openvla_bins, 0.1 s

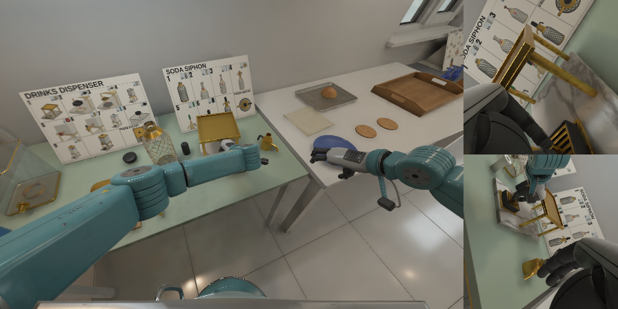R 303 41 546, 10 32 94, -79 -55 27, 78, tips 15 0 124, 21 93 125, 4 93 125. L -32 18 701, -31 52 80, 33 84 -43, 0, tips 15 -37 123, 17 -51 125, 6 -45 63. Base. Head 0 50. Camera 1369, 0 -64 -77

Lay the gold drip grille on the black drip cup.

128 128 128 128 128 128 208 128 128 128 128 128 128 128 128 128 128 128 129 125 132 125 0 128 128 128 128 128 128 128 128 128 128 128 128 128 128
